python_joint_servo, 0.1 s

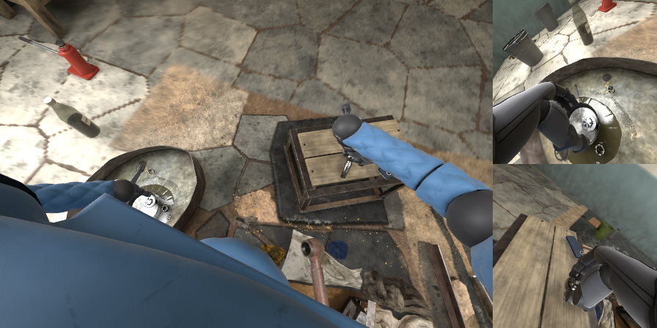R joints 85 13 -94 59 -143 89 -38, 697 -198 327, 9 1 -100, 16 -99 0, 25, tips 18 24 124, 25 66 125, 6 66 125, -14 43 56. L joints 0 54 -36 92 4 -60 154, 277 484 191, 8 -16 -98, 17 -97 17, 62, tips 17 -8 124, 27 -86 125, 6 -86 125, -13 -40 67. Torso joints 5. Camera 295 24 964, 32 15 -93, 42 -91 0
right.servo_j([1.482, 0.225, -1.641, 1.027, -2.496, 1.552, -0.655])
right.gripper.move(0.025)
right.move_thumb(0.018, 0.024, 0.124)
right.move_index(0.025, 0.066, 0.125)
right.move_middle(0.006, 0.066, 0.125)
right.move_ring(-0.014, 0.043, 0.056)
left.servo_j([-0.001, 0.937, -0.629, 1.612, 0.076, -1.048, 2.690])
left.gripper.move(0.062)
left.move_thumb(0.017, -0.008, 0.124)
left.move_index(0.027, -0.086, 0.125)
left.move_middle(0.006, -0.086, 0.125)
left.move_ring(-0.013, -0.040, 0.067)
torso.move(0.005)

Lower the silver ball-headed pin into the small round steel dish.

right.servo_j([1.488, 0.242, -1.689, 1.119, -2.537, 1.521, -0.703])
right.gripper.move(0.011)
right.move_thumb(0.022, 0.054, 0.113)
right.move_index(0.024, 0.049, 0.120)
right.move_middle(0.006, 0.051, 0.118)
right.move_ring(-0.013, 0.043, 0.056)
left.move_index(0.028, -0.086, 0.125)
left.move_middle(0.006, -0.087, 0.125)
